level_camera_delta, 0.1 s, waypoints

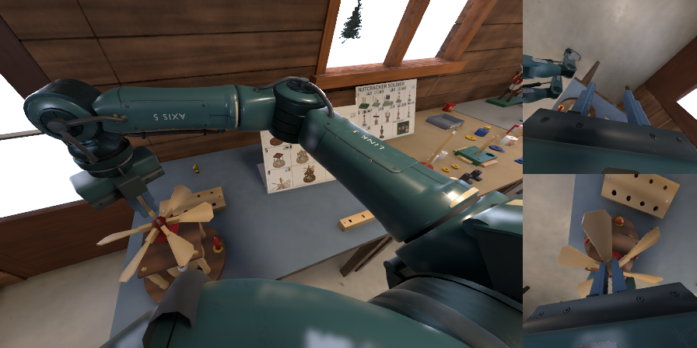R -237 302 213, -2 100 1, 64 0 77, 8. L -543 264 36, 1 100 0, -73 0 68, 51. Base. Head -20 43. Camera 549, 0 69 73, 100 0 0

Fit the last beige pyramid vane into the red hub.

R498510502500500500498 L499500499499500500500 B500500500 E499500
